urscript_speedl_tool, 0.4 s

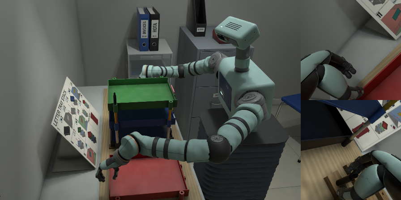R -77 826 1302, 0 100 0, -89 0 -46, 34, tips 12 16 105, 18 62 106, 3 63 106. L -143 795 695, 0 100 0, 99 0 13, 29, tips 12 -18 104, 18 -60 105, 4 -60 105. Base. Camera 888, 1 53 85, 100 -3 0

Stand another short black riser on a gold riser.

speedl(in_tool([0.002, 0.006, 0.001, 0.00, 0.00, 0.00]), a=5) # right
rq_move(154) # right
set_thumb([0.000, 0.008, 0.000]) # right
set_index([0.000, -0.008, 0.000]) # right
set_middle([0.000, -0.008, 0.000]) # right
speedl(in_tool([0.000, 0.000, 0.000, 0.00, 0.00, 0.00]), a=5) # left
rq_move(165) # left
set_thumb([0.000, 0.000, 0.000]) # left
set_index([0.000, 0.000, 0.000]) # left
set_middle([0.000, 0.000, 0.000]) # left
set_base([0.000, 0.000, 0.000])
